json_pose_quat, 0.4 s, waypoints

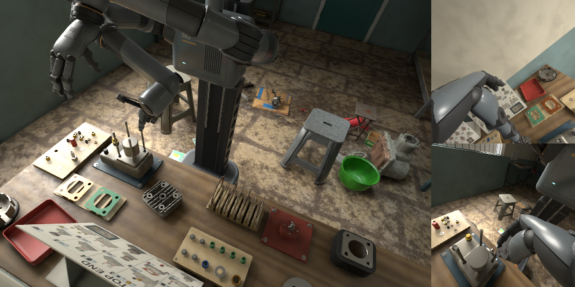R 433 -68 204, 21 -28 -94, -93 -36 -10, 0, tips 16 37 124, 24 58 125, 6 44 69, -13 41 61. L 580 -112 455, 0 0 -100, -100 0 0, 96, tips 17 13 122, 29 -106 123, 6 -107 125, -18 -107 121. Base. Camera 946 400 832, -65 -24 -72, -43 90 9
{"right": {"position": [0.433, -0.068, 0.204], "rotation": [0.056, 0.807, -0.563, 0.169], "gripper": 0.000, "thumb": [0.016, 0.037, 0.124], "index": [0.024, 0.058, 0.125], "middle": [0.006, 0.044, 0.069], "ring": [-0.013, 0.041, 0.061]}, "left": {"position": [0.580, -0.112, 0.455], "rotation": [0.000, 0.707, -0.707, 0.000], "gripper": 0.096, "thumb": [0.017, 0.013, 0.122], "index": [0.029, -0.106, 0.123], "middle": [0.006, -0.107, 0.125], "ring": [-0.018, -0.107, 0.121]}, "base": [0.000, 0.000, 0.000]}

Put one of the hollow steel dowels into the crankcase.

{"right": {"position": [0.434, -0.068, 0.172], "thumb": [0.017, 0.041, 0.123], "index": [0.025, 0.054, 0.124], "ring": [-0.013, 0.041, 0.062]}}
